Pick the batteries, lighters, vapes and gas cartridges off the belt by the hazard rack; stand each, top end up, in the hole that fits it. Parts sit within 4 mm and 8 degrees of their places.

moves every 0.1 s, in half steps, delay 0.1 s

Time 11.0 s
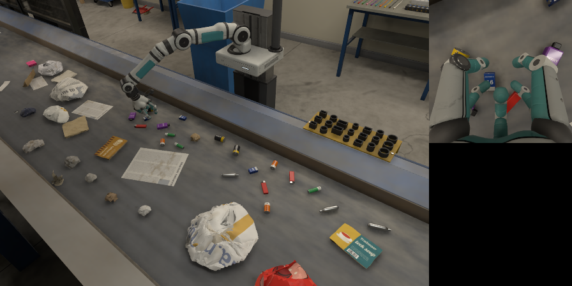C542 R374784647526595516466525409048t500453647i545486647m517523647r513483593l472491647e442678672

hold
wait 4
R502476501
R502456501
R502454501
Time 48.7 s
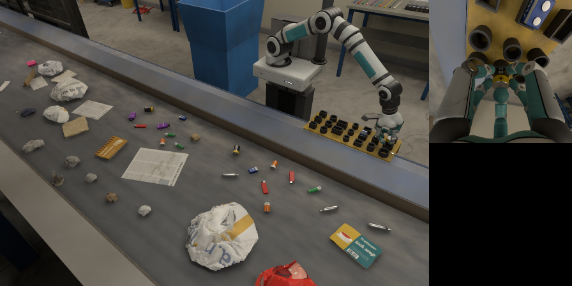C542 R683749520522597491594482530035t500470647i529490647m515520651r513483593l479491650e617638600

Rm503504499l493499499
Rm502503499l494499499
Rm502503499l495500499
Rm501502498l498500498
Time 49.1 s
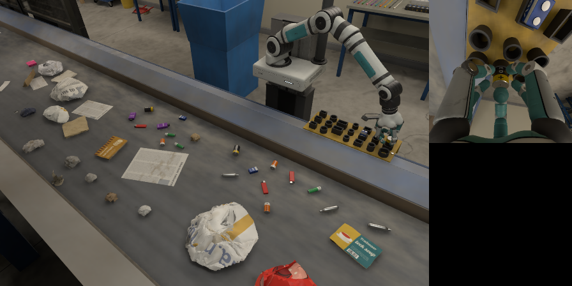C542 R683749520522597490594482530039t500470647i529490647m518525650r513483593l472490649e617638600

hold
Rm499500498
hold
Rm500500499
hold
R499494502
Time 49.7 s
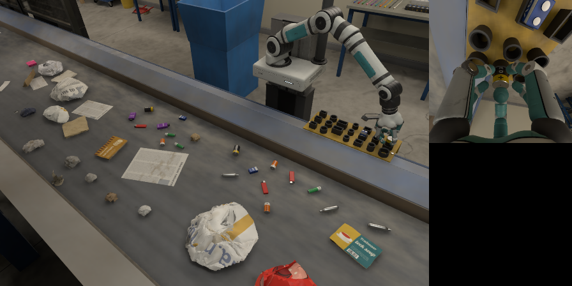C542 R683749520522597491594482530040t500470647i529490647m519526647r513483593l469489647e617638600

R499474502
R497450503
R492446503500502500500
R481454502500504500500
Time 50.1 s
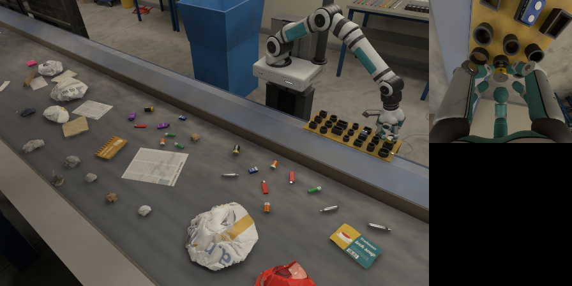C542 R683744520522597490594482530040t500470647i529490647m519527647r513483593l469489647e616636601

R462470502501508503500
R437484502502514505500
R406504504505522509500
R382518504506528511500
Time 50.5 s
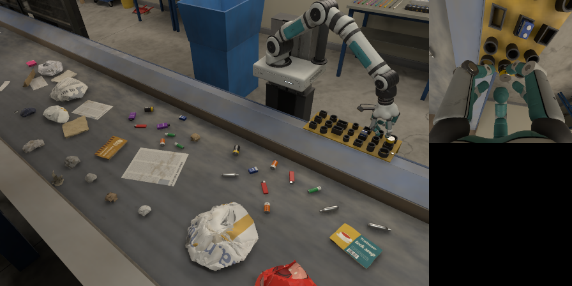C542 R673737521519598490596484522040t500470647i529490647m519527647r513483593l469489647e612630604

R370524507508530512500
R369526508509530513500
R371526509509530513500
R372526512509528513500
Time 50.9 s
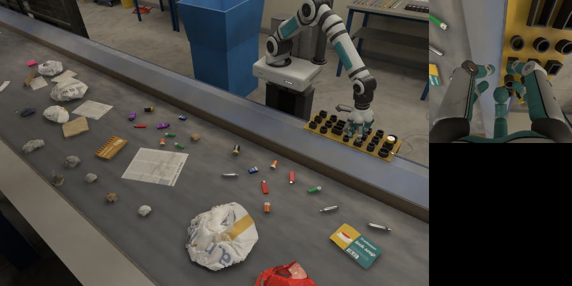C542 R648742522510599492600490502040t500470647i529490647m519527647r513483593l469489647e603625604

R371526514510528511500
R371526514510530511500
R370526516510530511500
R371526518511530509500
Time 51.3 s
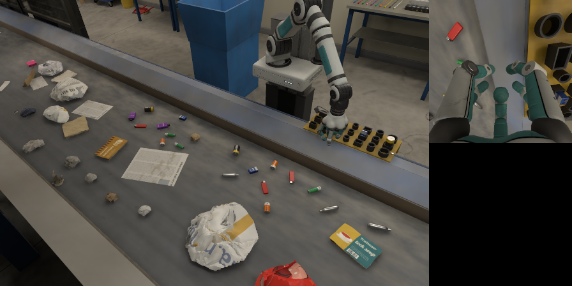C542 R620748524501600498598499480040t500470647i529490647m519527647r513483593l469489647e594623602

R372526521513530510500
R371528523514530508500
R374528522512530508500
R373526524514528508500
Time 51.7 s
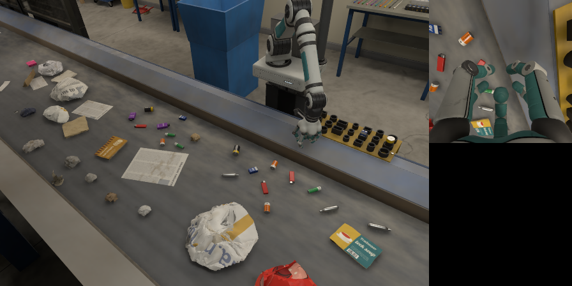C542 R592754528495600508591508458040t500470647i529490647m519527647r513483593l469489647e584624599

R374526526515528507500
R374528526513530506500
R372528530514530504500
R372528530515530505500
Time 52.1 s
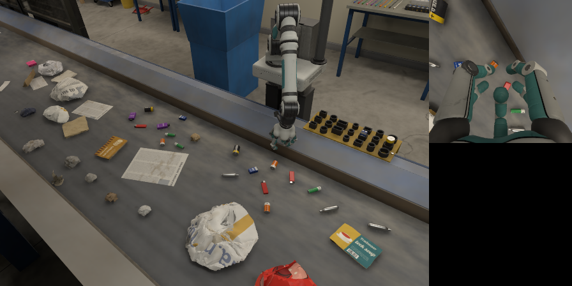C542 R560762534495598521577518439040t500470647i529490647m519527647r513483593l469489647e571628595

R373528532515530505500
R375528533514530502500
R374528535514530502500
R376528536515530500500
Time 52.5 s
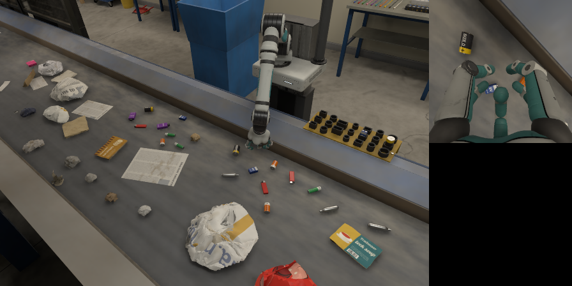C542 R533768541500594533561526425040t500470647i529490647m519527647r513483593l469489647e556636591

R390524534513528499500
R410520529509522500500
R435514521506516501500
R458510516504510502500
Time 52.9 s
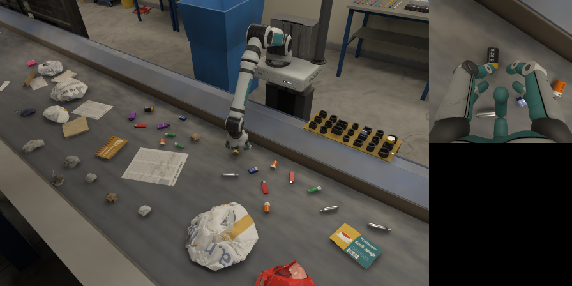C542 R511773548508591541546533418040t500470647i529490647m519527647r513483593l469489647e541646589

R479504508502506501500
hold
hold
hold
Rt500483500i511497500
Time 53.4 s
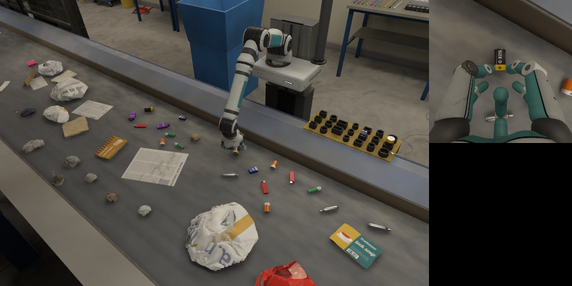C542 R507774549509590542543534416040t500470647i529490647m519527647r513483593l469489647e537649590

R498498504
Ri511496500
Rt500496499i508497500
hold
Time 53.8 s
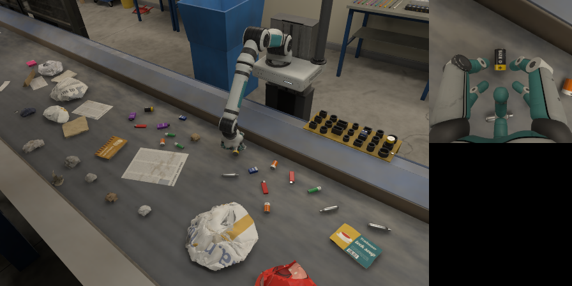C542 R507774549509590542543534416051t500454647i539487647m519527647r513483593l469489647e537649590

hold
hold
hold
hold
R504516520
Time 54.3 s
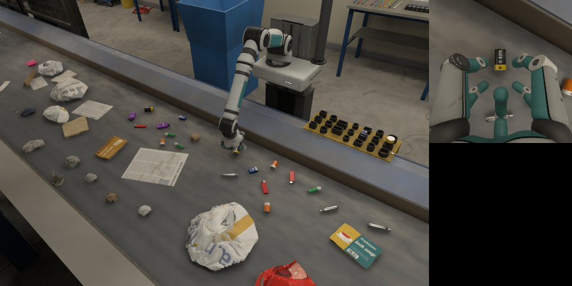C542 R507774549509590542543534416051t500453646i544485647m519527647r513483593l469489647e537649590

R507534534499500502500
R508548541
R508554536
R504550524498498499500
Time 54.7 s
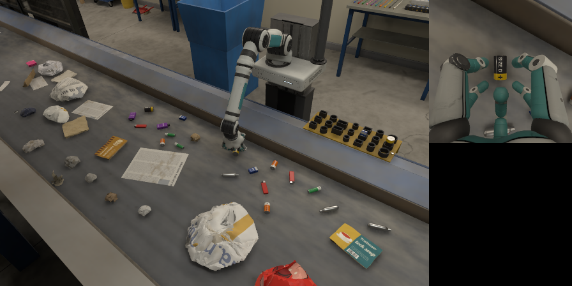C542 R508783555509591542542534416051t500453646i544485647m519527647r513483593l469489647e537650590

R500538509
R501526503
R499514502
R499506502
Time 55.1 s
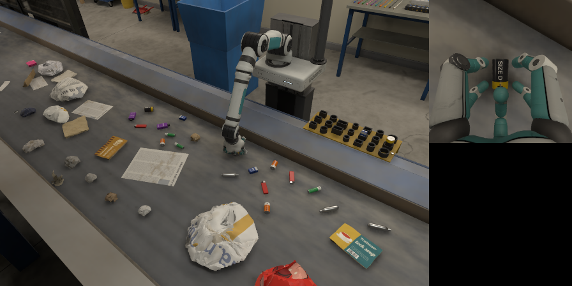C542 R508790557509591541543534416051t500453646i544485647m519527647r513483593l469489647e535655588

hold
R501498503
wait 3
Rm497496501l505502501
hold
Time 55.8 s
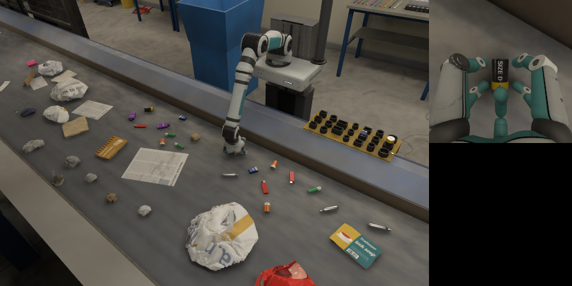C542 R508791557509591541543534416051t500453646i544485647m519527647r513483593l469489647e535655588

Rm497496501l505502501
Rm497496501l505502501
Rm497496501l505502501
Rm497496500l505502500
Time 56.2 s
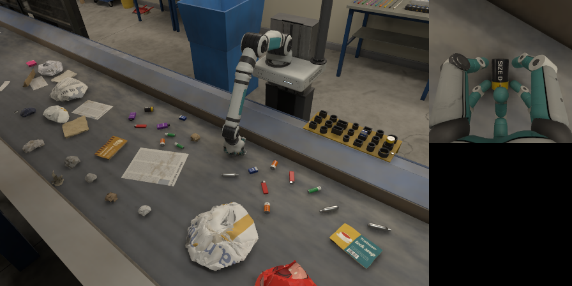C542 R508791557509591541543534416048t500453646i544485647m516522648r513483593l474492649e535655588

Rm497495500l507502499
Rm496495499l508503498
Rm497495500l508503498
Rm496495499l508503497
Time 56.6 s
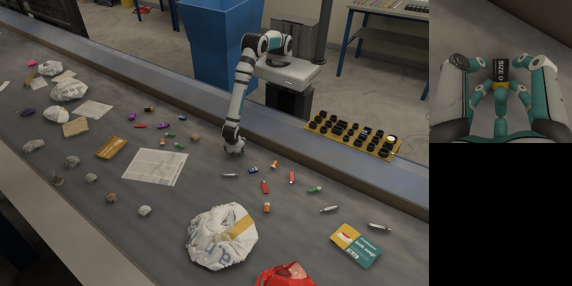C542 R508791557508591541543534416045t500453646i544485647m514519649r513483593l478492650e535655588

Rm495494498
Rm494494498
Rl506504498
hold
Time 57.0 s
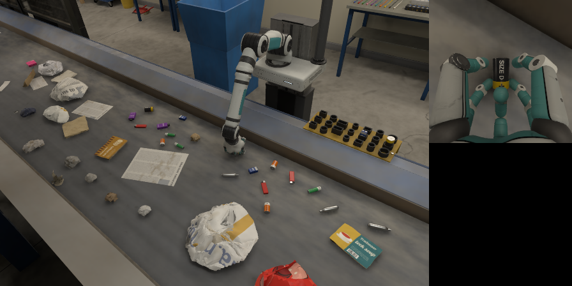C542 R508791557508591541543534416045t500453646i544485647m515519651r513483593l479492650e535655588

R500500504
R500490509499500502500
R501478516497500501500
R504468526493500501500
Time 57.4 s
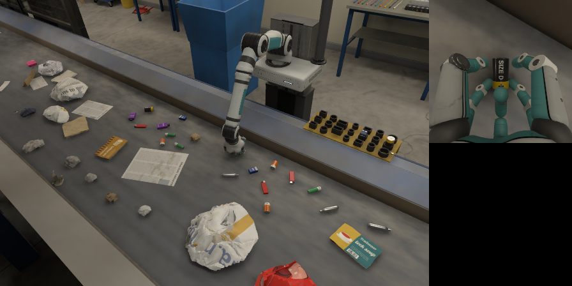C542 R508791557508591541543534416045t500453646i544485647m514518651r513483593l478492650e535654588

R507464534493500501500
R507470538493500501500
R507478538495500502500
R508486536496500500500
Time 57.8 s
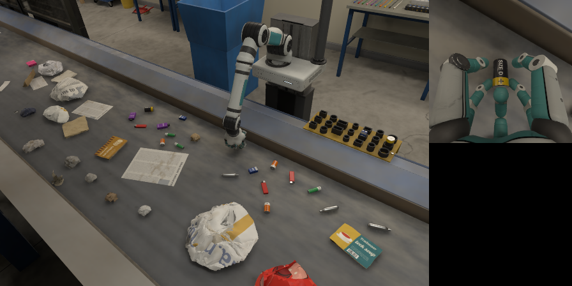C542 R510784564507593536543530415045t500453646i544485647m514519651r513483593l478493651e536644593

R506490531496500500500
R502474519
R500450509
R501428503
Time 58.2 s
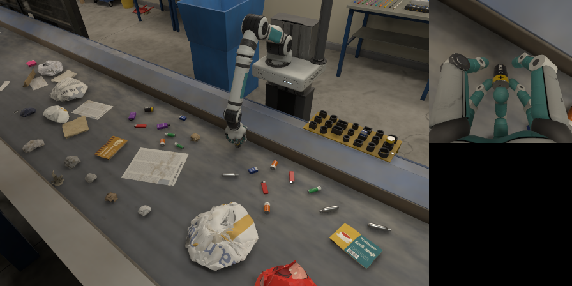C542 R511781569507594533543527414045t500453646i544485647m514519651r513483593l478493651e537638598

R501418503
R499426502
R499444502
R499468502
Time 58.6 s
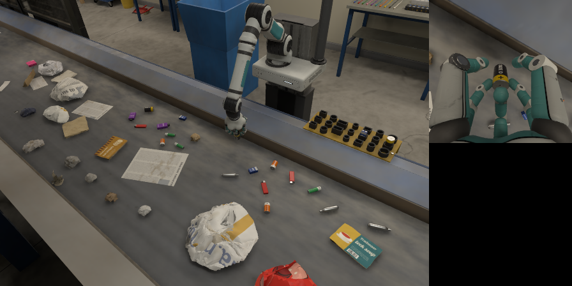C542 R511765569506594533543527414045t500453646i544485647m514519651r513483593l478493651e541628605

hold
hold
hold
R522490495
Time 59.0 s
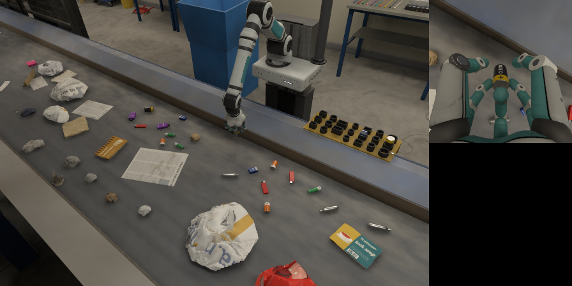C542 R511761569507594533543528414045t500453646i544485647m514519651r513483593l478493651e542626606

R550482486496500500500
R580476475493498501500
R600472469490496502500
R615466464490496502500
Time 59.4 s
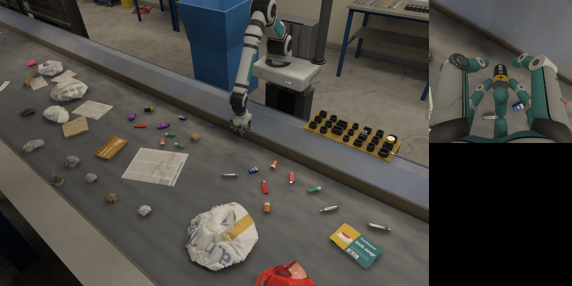C542 R518759567506595532543526413045t500453646i544485647m514518651r513483593l478493651e548623607

R623464461489496500500
R627466463489496500500
R626466465489496500500
R628466466487496499500
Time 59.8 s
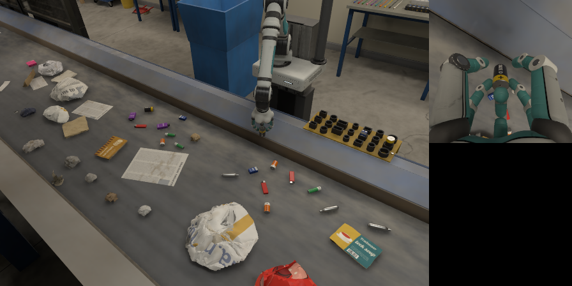C542 R543753558504597525545521413045t500453646i544485647m514519651r513483593l478493651e562617610

R629466467487496499500
R629466468487496499500
R630466471489496500500
R630466471489496500500
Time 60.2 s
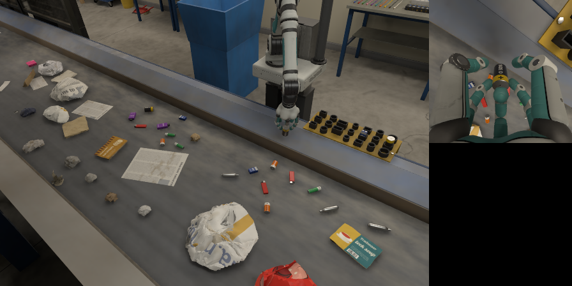C542 R571746550502599517548514413045t500453646i544485647m514518651r513483593l478493651e575613614

R631468472487496499500
R632468476487496499500
R633470479487496499500
R633472479489496500500
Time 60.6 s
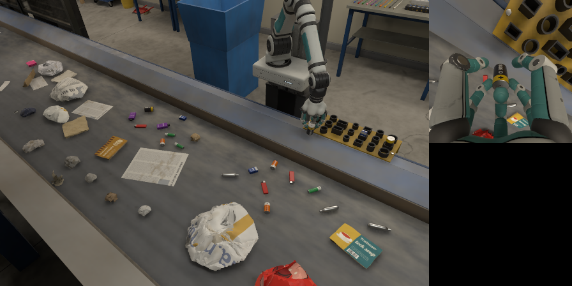C542 R603739542501600507551506414045t500453646i544485647m514518651r513483593l478493651e585612616

R633476479489496500500
R634478482487496499500
R635480484487496499500
R636482487488496497500
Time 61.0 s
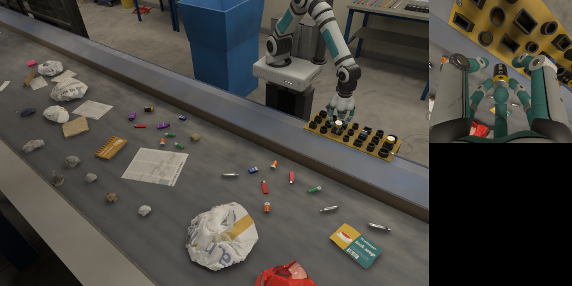C542 R633734537500600499553499415045t500453646i544485647m515518651r513483593l478493651e596615615

R635484489488496497500
R634484491487496499500
R633484492489496500500
R634486495489494500500
